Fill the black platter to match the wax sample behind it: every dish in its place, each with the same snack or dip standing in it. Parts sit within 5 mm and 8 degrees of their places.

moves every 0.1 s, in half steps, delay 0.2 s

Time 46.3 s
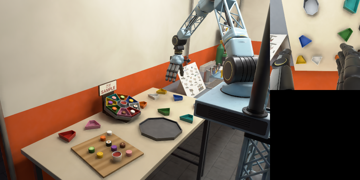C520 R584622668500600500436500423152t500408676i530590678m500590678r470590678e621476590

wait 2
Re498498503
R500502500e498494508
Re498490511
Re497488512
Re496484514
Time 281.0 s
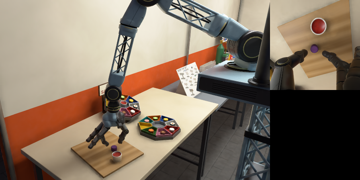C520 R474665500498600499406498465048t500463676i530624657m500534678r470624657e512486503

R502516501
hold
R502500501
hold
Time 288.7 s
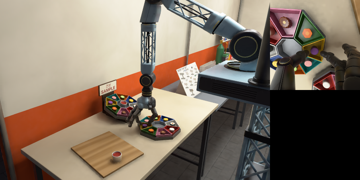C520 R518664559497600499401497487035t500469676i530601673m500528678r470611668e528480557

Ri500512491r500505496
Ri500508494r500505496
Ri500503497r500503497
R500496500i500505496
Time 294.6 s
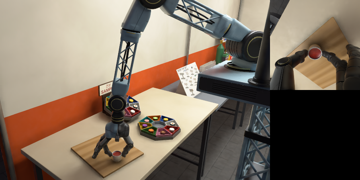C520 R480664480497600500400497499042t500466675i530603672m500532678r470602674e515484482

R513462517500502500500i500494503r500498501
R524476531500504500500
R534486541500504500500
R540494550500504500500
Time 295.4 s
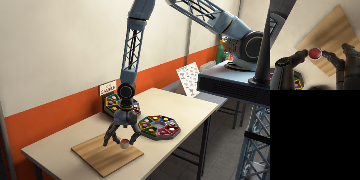C520 R491655495497600500400497503042t500466675i530595676m500531678r470599675e519473495

R537496550500506500500
R536496549500504500500
R536496549500504500500
R537496550501504498500
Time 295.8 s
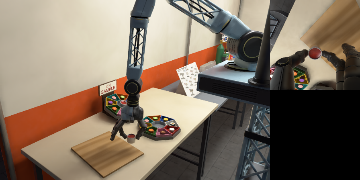C520 R499655505497600500400497507042t500466675i530595676m500531678r470599675e519472503

R537494550501504498500
R540494550500506500500
R540496550500506500500
R538500549500504500500
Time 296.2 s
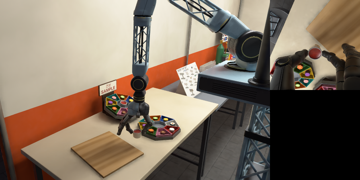C520 R508654517497600500401497511042t500466675i530595676m500531678r470599675e521469516

R537502548500504500500
R539500551500504500500
R540498554500504500500
R540498554500506500500
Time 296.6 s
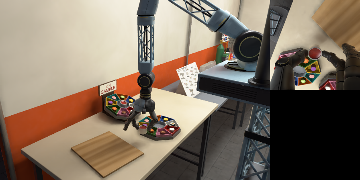C520 R515654527497600501401497514042t500466675i530595676m500531678r470599675e523469525

R541498552
R539496551501504498500
R537496548501506498500
R535496547500506500500
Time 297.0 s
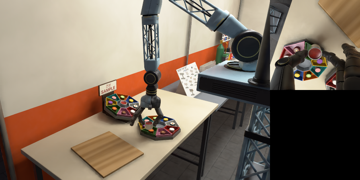C520 R524654538497600501401497517042t500466675i530595676m500531678r470599675e526469537

R536496549500504500500
R536496549500504500500
R537496548500506500500
R537498548
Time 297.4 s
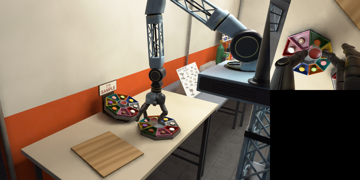C520 R533653550497600501402497521042t500466675i530595676m500531678r470599675e533468551

R534500548500504500500
R527510540
R520522526500502500500e510522538
R509526512
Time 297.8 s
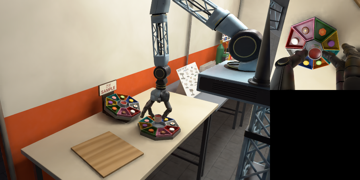C520 R539653559497600501403497524042t500466675i530595676m500531678r470599675e537468559

R504520505
R500512500
hold
hold
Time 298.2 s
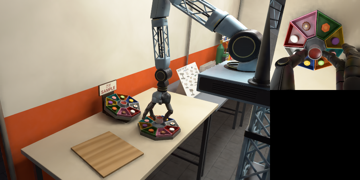C520 R541658562497600501403497524042t500466675i530595676m500531678r470599675e538473565

hold
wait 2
R500502500
R501504503
R502508501
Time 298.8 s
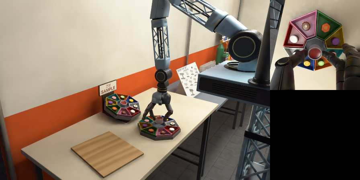C520 R541658562497600501403497524042t500466675i530595676m500531678r470599675e537474565

R501512498
R499516497
R498518499
R500516500
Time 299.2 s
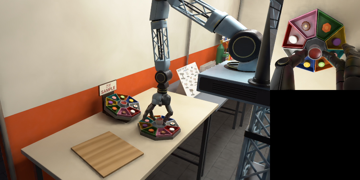C520 R541661562497600501403497524042t500466675i530595676m500531678r470599675e536476566

R499512502
R499508502
R499504502
hold
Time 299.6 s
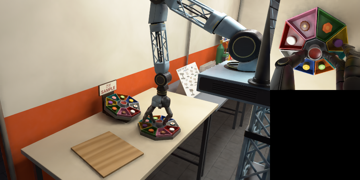C520 R541664562497600501403497524042t500466675i530595676m500531678r470599675e535480567

R500500500
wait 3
Rt500504499m500494499
Rt500501500m500499500
Rt500499500m500501500
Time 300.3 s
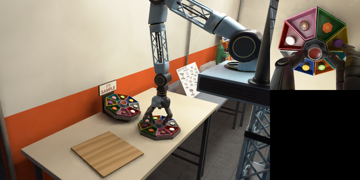C520 R541664562497600501403497524042t500466675i530595676m500531678r470599675e534480567

hold
Rt500499500m500501500
Rt500498500
Rt500496500m500503500
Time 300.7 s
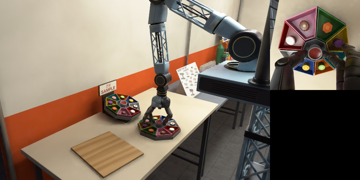C520 R541664562497600501403497524046t500465676i530595676m500534678r470599675e534480567

Rt500497500m500502500
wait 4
R500496500
R500488500
R500476500i500508496r500507496
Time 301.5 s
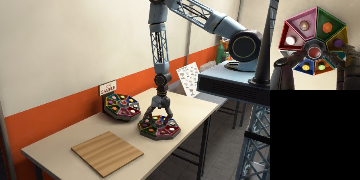C520 R541664562497600501403497524050t500462676i530595676m500536678r470599675e535479567

R499466497500502500500t500498500i500517491m500502500r500515491
R495462492500504500500t500495500i500523486m500506500r500520487
R492462486500506500500t500492500i500519487m500509500
R486466477498510499500t500489500m500511500r500512491
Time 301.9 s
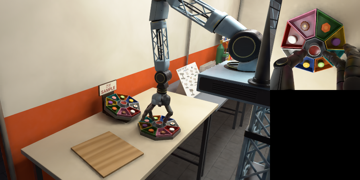C520 R541658561497600501403496525052t500461676i530606671m500536678r470608670e537473564

R480470472498514499500t500488500i500508493m500512500r500507494
R478472466500516500500t500487500m500512500
R477474465500516500500t500487500m500512500r500503497
R477474465500514500500t500487500m500512500r500504496
